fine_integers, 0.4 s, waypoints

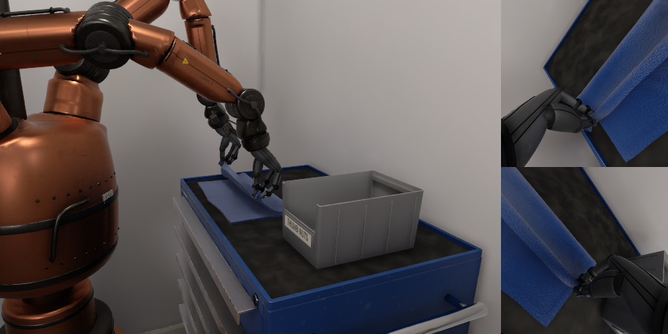R 526 196 62, -23 -23 -95, 67 67 -32, 2, tips 11 33 106, 16 45 106, 3 49 104, -11 41 102. L 333 396 65, -23 -23 -95, -67 -67 32, 0, tips 13 -32 106, 19 -45 106, 4 -44 105, -11 -38 102. Camera 848 -595 363, -38 88 -27, 92 40 0
52638,19586,6219,-11473,-27539,4625,160,1091,3271,10592,1647,4526,10627,342,4856,10374,-1058,4087,10182,33323,39634,6460,26182,-10831,-1787,15,1283,-3223,10559,1899,-4549,10648,382,-4447,10512,-1064,-3808,10200

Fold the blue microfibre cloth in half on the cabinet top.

51240,17743,4462,-11401,-27405,4798,0,1469,5562,9738,1624,2951,10034,349,4721,10320,-1057,4090,10181,32213,38309,4697,26059,-10764,-1956,0,1452,-5384,9688,1676,-3241,10135,410,-3981,10293,-1050,-3835,10168
